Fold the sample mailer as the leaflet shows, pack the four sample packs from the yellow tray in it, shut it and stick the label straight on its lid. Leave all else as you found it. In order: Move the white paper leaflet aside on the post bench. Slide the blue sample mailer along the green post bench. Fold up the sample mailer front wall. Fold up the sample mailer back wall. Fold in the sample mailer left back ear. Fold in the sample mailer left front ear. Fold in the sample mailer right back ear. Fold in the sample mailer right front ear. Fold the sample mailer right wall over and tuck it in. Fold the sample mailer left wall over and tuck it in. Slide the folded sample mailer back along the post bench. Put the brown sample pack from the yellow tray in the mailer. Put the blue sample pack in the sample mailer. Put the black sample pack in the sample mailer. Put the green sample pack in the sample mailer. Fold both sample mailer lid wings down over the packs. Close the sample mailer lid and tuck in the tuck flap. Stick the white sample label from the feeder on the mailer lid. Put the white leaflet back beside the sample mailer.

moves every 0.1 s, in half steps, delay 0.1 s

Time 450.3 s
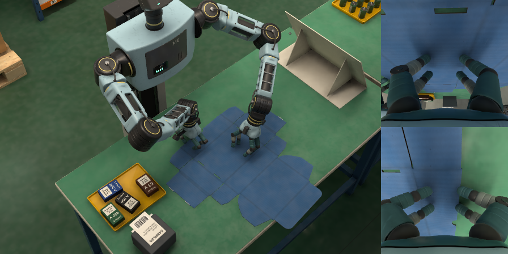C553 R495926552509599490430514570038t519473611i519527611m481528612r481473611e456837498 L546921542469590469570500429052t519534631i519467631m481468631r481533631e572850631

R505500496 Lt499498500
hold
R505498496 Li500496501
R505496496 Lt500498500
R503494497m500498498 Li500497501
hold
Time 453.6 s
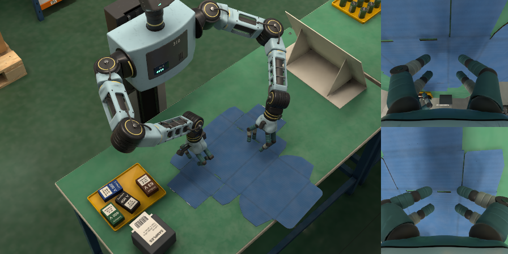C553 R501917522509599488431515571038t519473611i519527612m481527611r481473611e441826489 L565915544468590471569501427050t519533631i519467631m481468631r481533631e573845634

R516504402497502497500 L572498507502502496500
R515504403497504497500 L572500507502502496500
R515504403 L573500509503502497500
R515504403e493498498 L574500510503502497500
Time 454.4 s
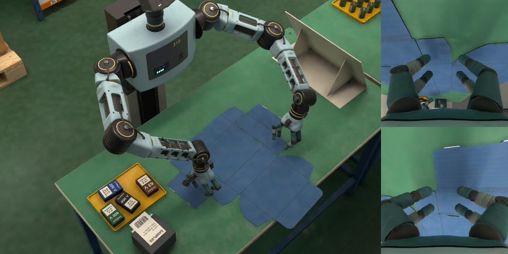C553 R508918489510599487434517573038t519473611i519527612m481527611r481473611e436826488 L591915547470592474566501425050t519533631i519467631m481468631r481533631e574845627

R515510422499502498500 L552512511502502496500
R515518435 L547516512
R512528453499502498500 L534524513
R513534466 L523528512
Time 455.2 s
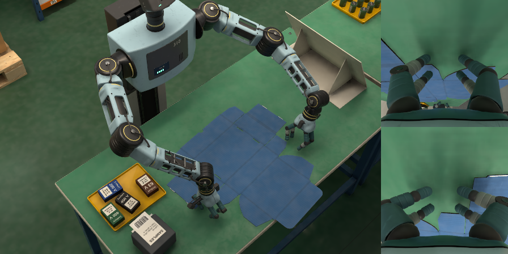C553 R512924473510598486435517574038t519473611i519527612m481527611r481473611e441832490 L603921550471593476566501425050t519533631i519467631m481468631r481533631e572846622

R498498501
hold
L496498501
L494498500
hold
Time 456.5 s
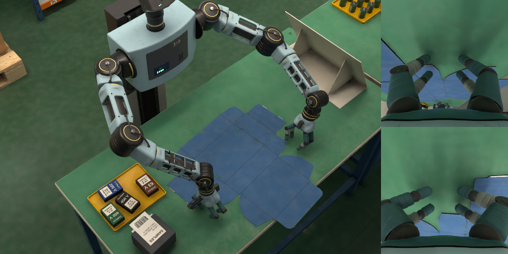C553 R512925473511598486435518574038t519473611i519527612m481527611r481473611e441832490 L602921550471593476566501425050t519533631i519467631m481468631r481533631e572846621

hold
R498502501
L496500501
hold
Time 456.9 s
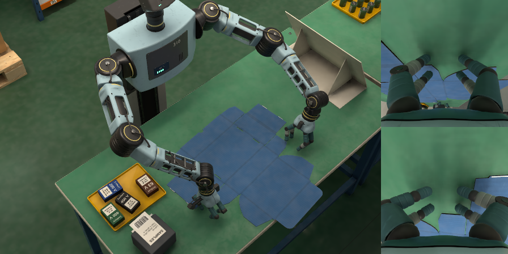C553 R512925473511598486435518574038t519473611i519527612m481527611r481473611e441833490 L602922550471593476566501425050t519533631i519467631m481468631r481533631e572847621

L496502501
R497502500
hold
hold
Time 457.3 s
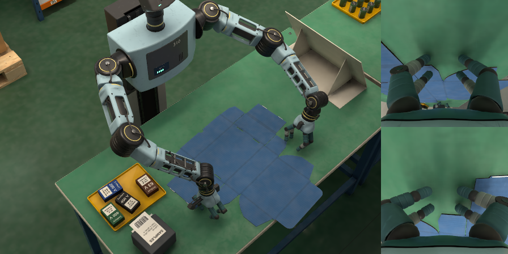C553 R512925473511598486435518574038t519473611i519527612m481527611r481473611e441833490 L602922550471593476566501425050t519533631i519467631m481468631r481533631e572847621

hold
hold
R495500504 L494500505
R494502508 L491500508
R492502509 L488500513
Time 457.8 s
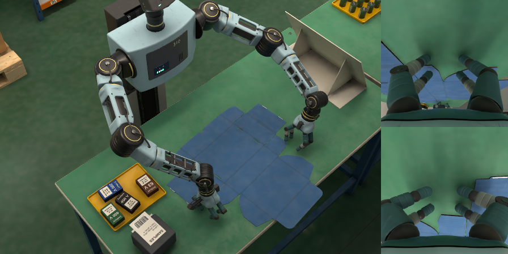C553 R512926473511598486435518574038t519473611i519527612m481527611r481473611e441833490 L602922550472593476566500425050t519533631i519467631m481468631r481533631e572847622

R491502511 L488500513
R491502511 L489500515
R488502510 L488500513
R489502512 L486498514
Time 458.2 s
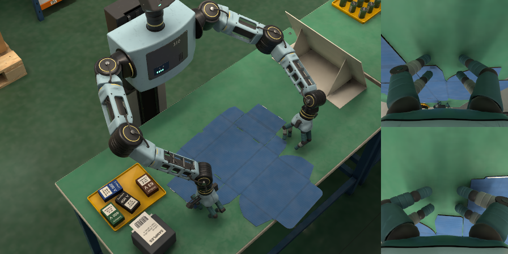C553 R511926474511598486435518574037t519473611i519527611m481527611r481473611e440833490 L600922552472593476566500425050t519533631i519467631m481468631r481533631e573847626

R488502513 L486500514
R488502513 L488500513
R486502514i500501500 L488500513t499499501
R486502514 L486500512
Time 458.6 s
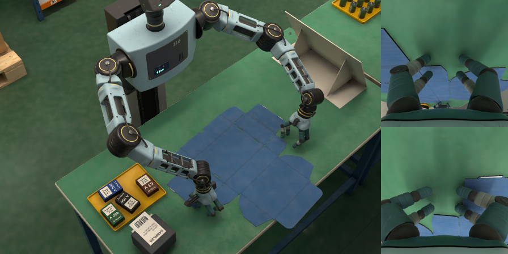C553 R509926476511598486435518574036t519473611i519526611m481526611r481473611e438832489 L598922554472593476566500425050t519534631i519467631m481468631r481533631e573846629

R486504514m500501501 L486500512
R488502513i500502501 L488500513
R488502513m500502501 L488500513
R488504513 L488500513t501498500
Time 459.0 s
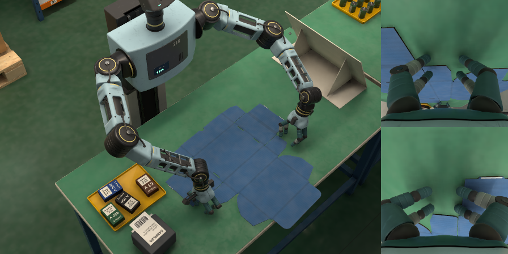C553 R507926479511598486435518574036t519473611i519526610m481525610r481473611e437832489 L596922556472593475566500425050t518534632i519467631m481468631r481533631e573846632

R486504514m500503502 L488500513
R486504514i500503502 L488500513t501498499
R486502512m500504502 L488500513
R489502509
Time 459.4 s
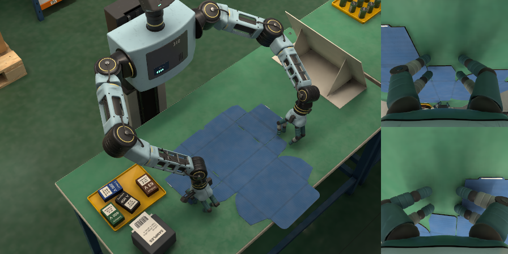C553 R505927481511598486435518574036t519473611i519526610m481525610r481473611e435831488 L595922558472593476566500425049t519532631i519467631m481468631r481533631e573846635

Ri500504502m500505502
Ri500504502
Rm500505502 Lt500501500
Rm500505503
hold
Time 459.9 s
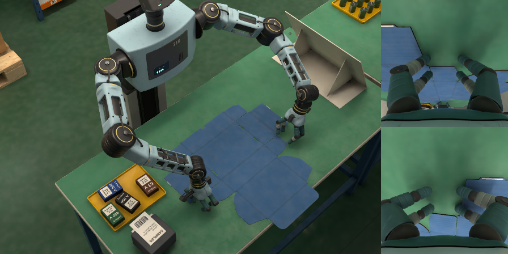C553 R505926481510598486435517574037t519473611i519526611m481526611r481473611e434831488 L594922559471593476566501425049t519532631i519467631m481468631r481533631e573846636

Ri500504503 B497500500
B487501500
B474502500
B460504500
Ri500506503m500506503 B449505500
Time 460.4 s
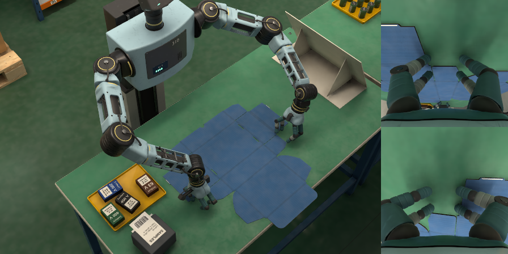C553 R501926486510599486435517574036t519473611i519525611m481526611r481473611e428831496 L591922564472593476566501425050t518534631i519468631m481468631r481533631e568845644

B441505500
Ri500506502m500506503 B437505499
Rm500505502 B436506499
B439506500
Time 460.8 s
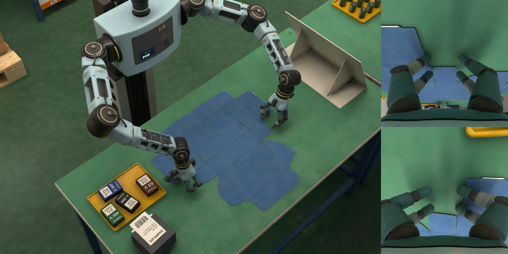C553 R485926507510598486435517574038t519473611i519527612m481527612r481473611e413831516 L575922585471593476566500424049t519533631i519468631m481468631r481533631e553846664

B445505500
B453504500
Ri500504501 B465503500
B478502500
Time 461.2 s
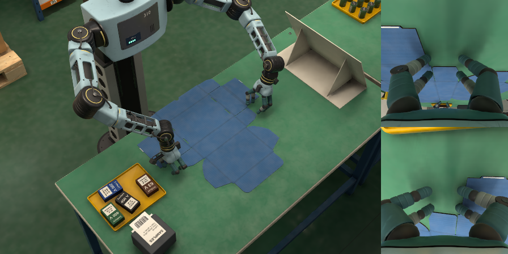C553 R472926525510598486435518574038t519473611i519528612m481528612r481473611e402831533 L562922602471593476566500425049t519533631i519468631m481468631r481533631e541846679

Ri500503501m500504501
hold
hold
Ri500503500
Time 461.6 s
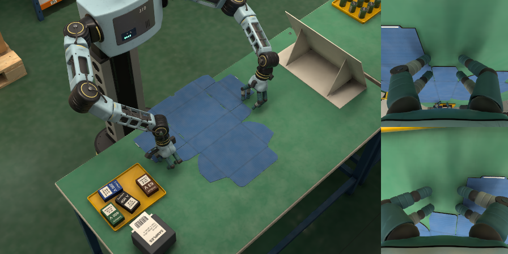C553 R470926528510599486435517574038t519473611i519528612m481527612r481473611e400831534 L560922605471593476566501425049t519532631i519467631m481468631r481533631e540846681

R497506500m500504501
hold
Rm500504501 Lt500501500
Rm500504501
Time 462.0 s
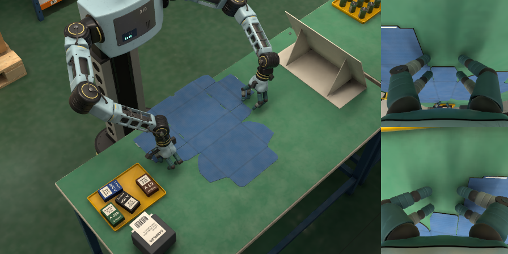C553 R470926528510598486435517574037t519473611i519527611m481527611r481473611e400831534 L560922605471593476566500425050t519533631i519467631m481468631r481533631e540846681

hold
Lt500501501
hold
Lt500500501
R497500500500500500500 L497498500
R500482506 L493486495
R500460516 L488466492
R499446535497500497500i500501500m500502501 L474456488t500500499
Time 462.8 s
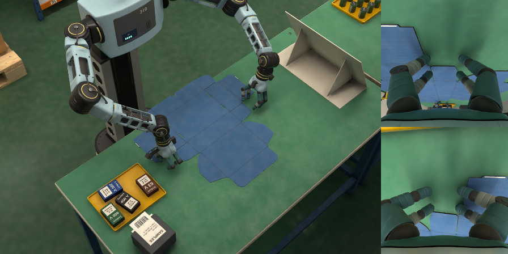C553 R471924528510599486435517574038t519473611i519528612m481528612r481473611e400830534 L560920604471593476566501425050t519533632i519467631m481468631r481533631e540845682

R496450556496500495500i500500499m500500499 L460460487498500501500
R491466576493500495500m500499499 L446472486497500503500
R487480587492500494500 L439484484
R484490595492500494500 L435490482498500504500
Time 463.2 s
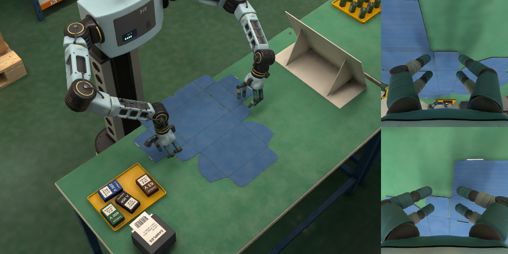C553 R470917539513598483436522574037t519473611i519527611m481527611r481473611e397826533 L552915602471592475566500425050t519533631i519467631m481468631r481533631e540843684

R482492597494500492500 L431494480498500504500
R482492597494500492500e515502503 L425496480497500505500
R482494597494500492500 L423498481
R482494597492500494500 L423498481495500504500
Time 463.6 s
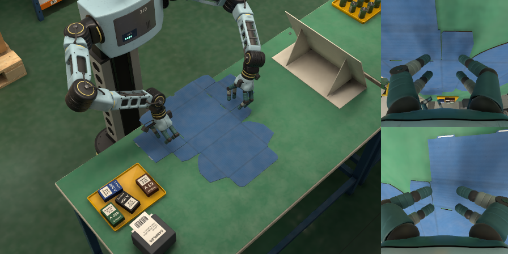C553 R467916556517596478437528572037t519473611i519527611m481527611r481473611e399827534 L540914598469591474566500425050t519533631i519467631m481468631r481533631e540844685

R482494597492500494500 L426498481
R484492595492500494500 L426498481497500505500
R487492595492500494500 L423498481
R485492597494498492500 L426498481498502504500
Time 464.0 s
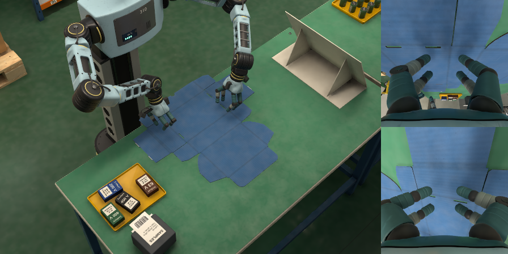C553 R464915572521594473438534571037t519473611i519527611m481527611r481473611e406830535 L528914595467590472566501425050t519533631i519467631m481468631r481533631e540845684

R482492599494498492500 L430500483497502503500
R481494598494500492500 L440504483497500503500
R484496598492500494500 L450510485497500503500
R488506594492500494500 L461516488
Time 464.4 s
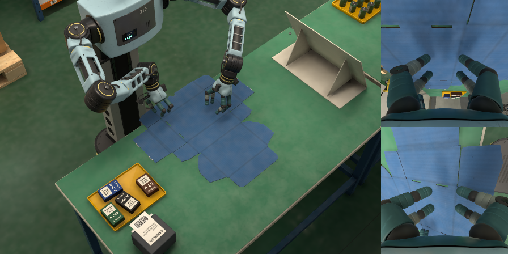C553 R462914588525592469440540569037t519473611i519527611m481527611r481473611e416836540 L517915591466589471566500425050t519533631i519467631m481468631r481533631e539847682

R490514593491500492500 L471522491
R492530586489500491500 L479524491
R494542582488500489500 L485526492
R497538561491500492500 L490520495
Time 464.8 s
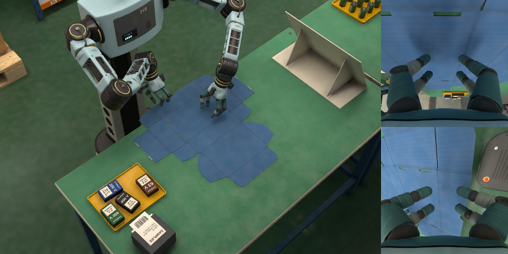C553 R461918603530588463442547566037t519473611i519527611m481527611r481473611e428846551 L514919590465589471566501424050t519533631i519467631m481468631r481533631e538850679

R497522534495500494500 L494512500
R498506513
L497500500
hold
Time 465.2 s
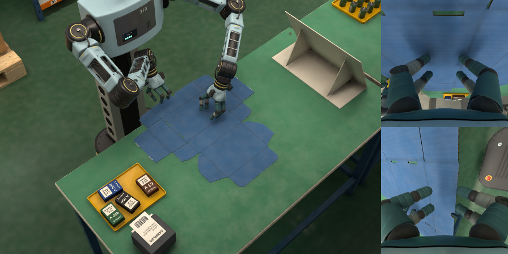C553 R461921608532587461443550565037t519473611i519527611m481527611r481473611e431850556 L513920590465589471565500424050t519533631i519467631m481468631r481533631e538851679

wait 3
R497500500
R496500498
hold
hold
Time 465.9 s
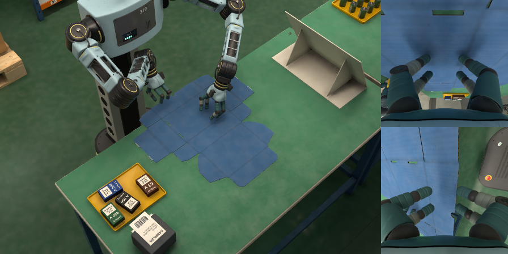C553 R461921607532587461443550565037t519473611i519527611m481527611r481473611e430849556 L513920590465589470566500424050t519533631i519467631m481468631r481533631e538851679

hold
L497500500
L497504500
L497508500
L497510500
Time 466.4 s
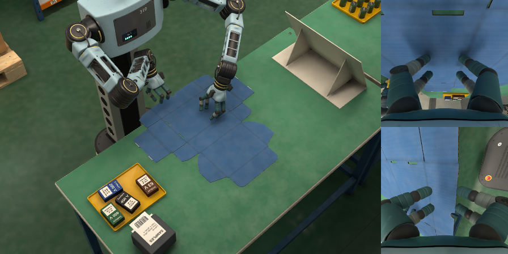C553 R461921607532587461443550565037t519473611i519527611m481527611r481473611e430849556 L513921589465589470566500424050t519533631i519467631m481468631r481533631e538851679

L497510500
hold
hold
Lt500500501i500501501
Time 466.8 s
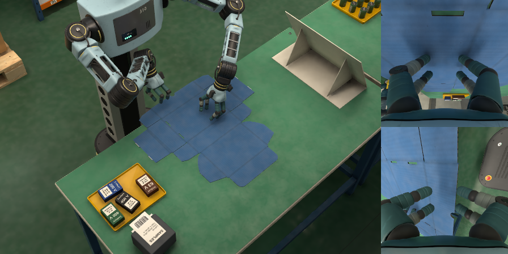C553 R460921607532587461443550565037t519473611i519527611m481527611r481473611e430849556 L513921589466589471566500425050t518533631i519466631m481468631r481533631e537851678

hold
hold
L497508503
hold
hold
R498500501 Li500502500
hold
hold
Lt501501500
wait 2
R499508498 Li500502501
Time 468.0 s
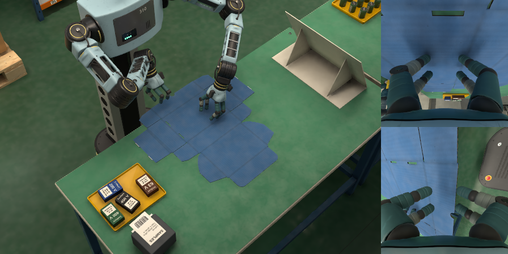C553 R460921607532587461443550565037t519473611i519527611m481527611r481473611e430850556 L513921589466589470566500425050t519533631i519467631m481468631r481533631e537851679

R500520497
R500530494
R502534496
R500532494
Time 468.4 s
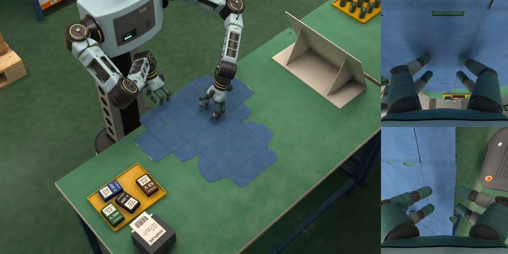C553 R461925607532587461443550565037t519473611i519527611m481527611r481473611e430851556 L513921589466589471565500424050t519533631i519467631m481468631r481533631e537851679

R503530495
R505520490
R510512487 L497508500
R513504484
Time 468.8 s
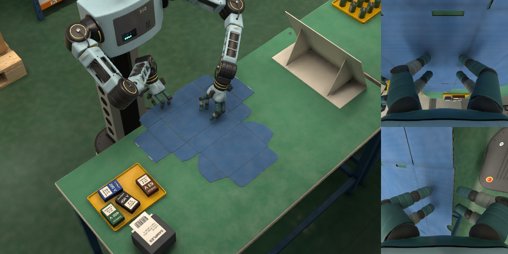C553 R462929605532587461443550565037t519473611i519527611m481527611r481473611e429852557 L513921589466589471565500424050t519533631i519467631m481468631r481533631e537851678

R514500483 Lt500500501
R512500487e503486495
hold
hold
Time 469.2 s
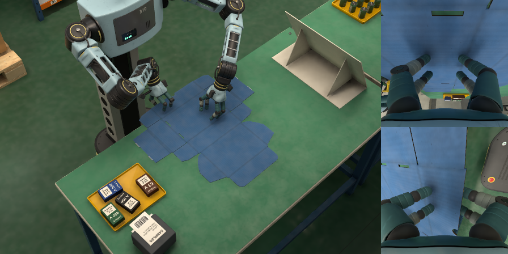C553 R464929603532587461443550565037t519473611i519527611m481527611r481473611e430850556 L513921589466589471566500424050t519533631i519467631m481468631r481533631e537851678

hold
R502496496
R503492492501500502500
R507488489503500503500 Li500503500
R507486489507500505500
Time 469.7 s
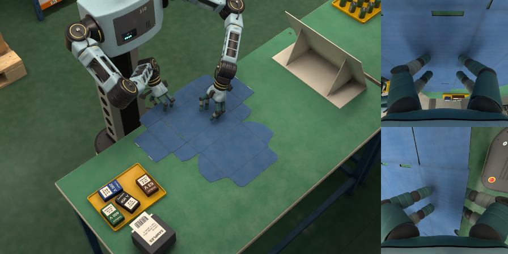C553 R464929602531587462443550566037t519473611i519527611m481527611r481473611e429849555 L513921589466589471566500425050t519533632i519467632m481468631r481533631e537851678

R508482491507500505500
R508478491508500506500 Lt500500499i500502499
R508476491508500506500
R508476494509500508500
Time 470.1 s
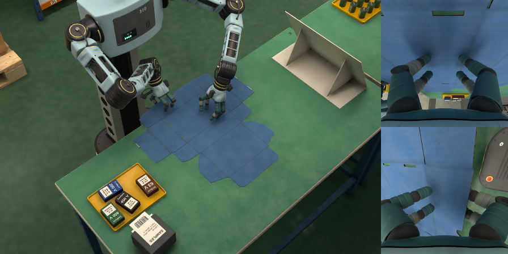C553 R465926601529589465441545567037t519473611i519527611m481527612r481473611e428846552 L513921589466589470566500425049t519534631i519468631m481468631r481533631e537851678

R506476495509500508500
R505476493509500508500m500499499
R506476492511500509500i500500501 Li500500501
R508476491511500509500
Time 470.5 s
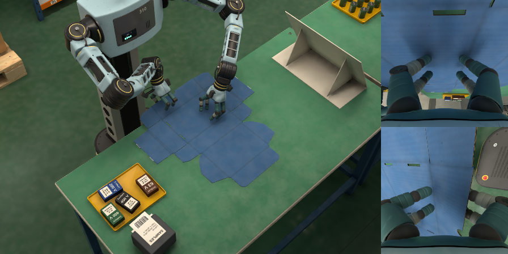C553 R466922600525592470439539569037t519473611i519527611m481528612r481473611e426843549 L513921589466589471566501425048t519534631i519469630m481468631r481533631e537851678

R509476492511500509500i500499500 Li500498502
R509478492511500509500i500499499
R512478490511502509500m500498498 Li500497502
R512478490509502508500 Li500496502
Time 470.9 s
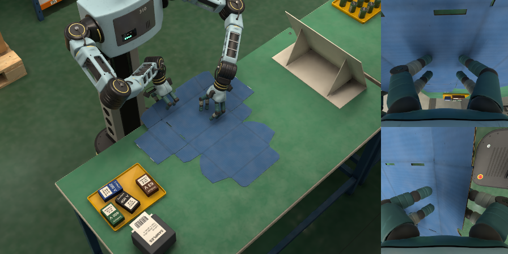C553 R467919598520595475437532571038t519473611i519528612m481528612r481473611e424840547 L513921589465589471566501425047t519533631i519470630m481468631r481533631e537851678

R511482491 Li500495502
R506490495505500503500i500498498m500497497 Li500495503
L497508503i500494503
hold
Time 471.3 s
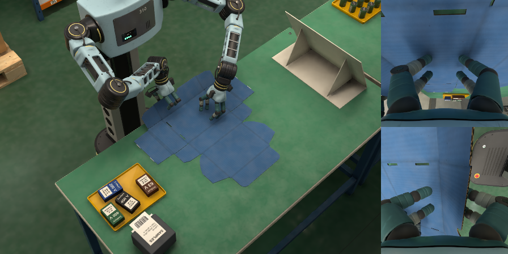C553 R469917597517596479436527572038t519473611i519528612m481528612r481473611e423839545 L513921589465589471566501424047t519533631i519470631m481468631r481533631e538851678

Ri500498498m500497497 Li500493502
Li500492502
hold
L497508503i500491501
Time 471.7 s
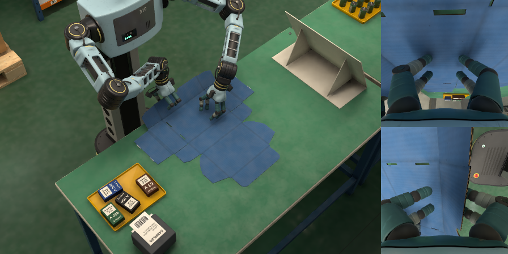C553 R469917597517596479436527572037t519473611i519527611m481527611r481473611e423838545 L513920589465589471565501424047t519533631i519470631m481468631r481533631e538851678

hold
Li500490501
L497510503
L495514504i500490501
L495516504i500489501
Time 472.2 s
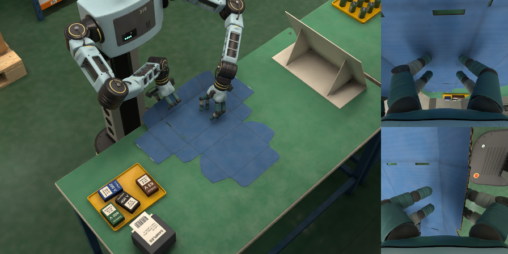C553 R469917597517596479436527572037t519473611i519527611m481527611r481473611e423838545 L513921589465589471565501424048t519533631i519469631m481468631r481533631e538851678

Ri500499499 L495516504
L495516504
L495516504
Li500488501
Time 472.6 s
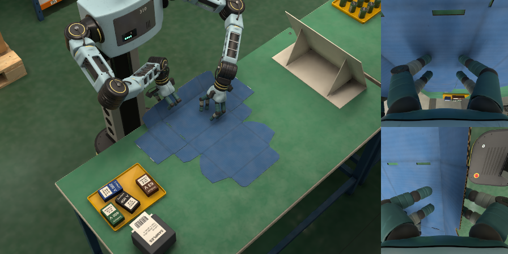C553 R469917597517596479436527572037t519473611i519527611m481527611r481473611e423839545 L513921589465589471565501424048t518533630i519469631m481468631r481533631e537851678

L495518504t500500501
hold
hold
Ri500499500 Li500488502
hold
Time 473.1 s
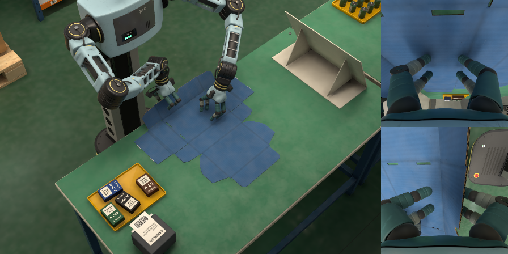C553 R469917597517596479436527572037t519473611i519527611m481527611r481473611e423839545 L513921589466589471566500425048t518532631i519468631m481468631r481533631e537851678

hold
R505492493501498502500
R510488487504496505500i500499499 Li500487501
R513486481507496505500 Lt501502501
R514486480509498508500
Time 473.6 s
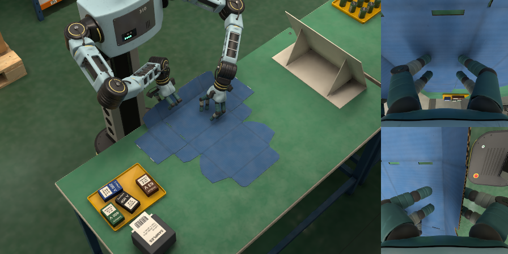C553 R470915596515597481435525572037t519473611i519527611m481527611r481473611e423837545 L513921589466589471566500425048t518532631i519468631m481468631r481533631e537851678

R514488480509500508500
R514488480511500509500
R516488481511500509500 Li500486501
R517490480511500509500
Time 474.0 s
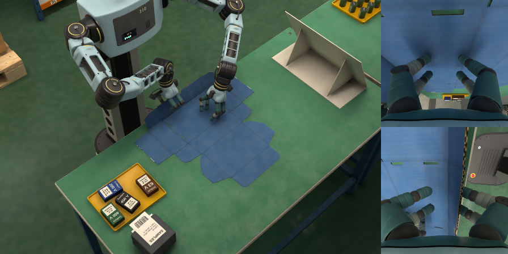C553 R472914593511598486433517573037t519473611i519527611m481527611r481473611e421836543 L513921589466589470566500425048t519532631i519468631m481468631r481533631e537851678

R517492480509500508500 Lt500502500
R519492479511502507500
R519494479512502508500
R519498479512500508500 Li500485501
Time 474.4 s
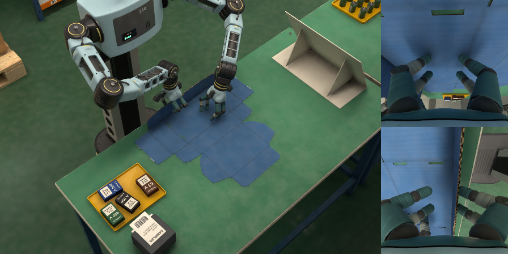C553 R475913590506599492433510574037t519473611i519527611m481527611r481473611e420835542 L513921589466589471566500425048t519533631i519468631m481468631r481533631e537851678

R519500479511500509500
R517502480509500508500
R517502480509500508500
R516504481 Lt500503501
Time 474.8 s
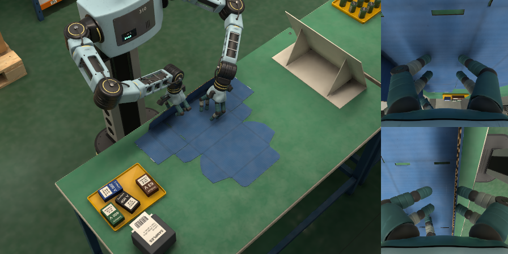C553 R478913587501600497433502574037t519473611i519527611m481527611r481473611e420835542 L513921589466589471566500425048t519533631i519468631m481468631r481533631e537851678

R511502485504500505500 Li500484501
hold
hold
hold
